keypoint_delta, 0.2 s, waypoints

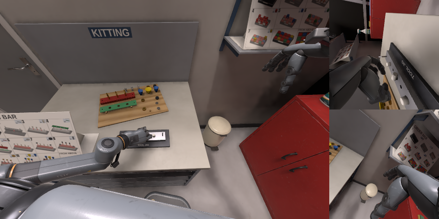R 372 234 336, 0 100 0, 18 0 98, 96, tips 17 -13 122, 29 106 123, 6 107 125, -18 107 121. L -125 574 315, -6 67 74, -99 4 -12, 14, tips 18 -25 108, 26 -67 109, 6 -43 75, -13 -40 67. Base. Head 10 50. Camera 1501, 0 77 64, 100 0 0

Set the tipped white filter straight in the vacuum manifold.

R501501499 L497511494505486514514488509t500500500i500499500m500500500r500500499 B500500500
